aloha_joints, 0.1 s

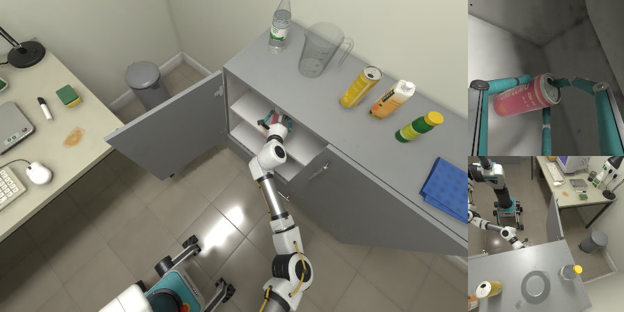R joints 97 -2 -78 68 11 -41 119, 958 288 706, 78 51 -37, 63 -63 46, 49, tips 0 -35 199, 17 10 196, -32 19 199. Torso joints 30. Camera 471 40 1460, 23 27 -93, 75 -66 -1
[1.699, -0.032, -1.364, 1.189, 0.190, -0.708, 2.076, 0.28, 0.000, -0.035, 0.199, 0.017, 0.010, 0.196, -0.032, 0.019, 0.199, 0.030]

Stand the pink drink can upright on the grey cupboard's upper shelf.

[1.699, -0.032, -1.364, 1.190, 0.190, -0.708, 2.076, 0.28, 0.000, -0.037, 0.199, 0.017, 0.010, 0.196, -0.033, 0.020, 0.199, 0.030]
